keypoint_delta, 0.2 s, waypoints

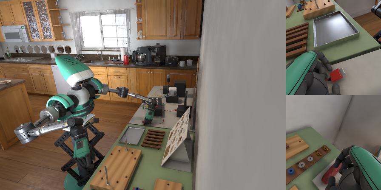R -257 626 666, 34 94 4, 11 0 -99, 11, tips 17 28 106, 17 66 108, 6 44 74, -10 40 66, -22 40 59. L -15 903 1469, -35 93 7, 20 0 98, 20, tips 17 -22 106, 17 -71 107, 6 -43 74, -10 -40 66, -21 -39 60. Base. Camera 899, -1 38 92, 100 3 0

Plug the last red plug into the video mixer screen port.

R500500500501500496500500505t500500500i500500500m500500500r500500500l500500499 L500501500499501494501501507t500495500i500505500m500500500r500500500l500500500 B500500500
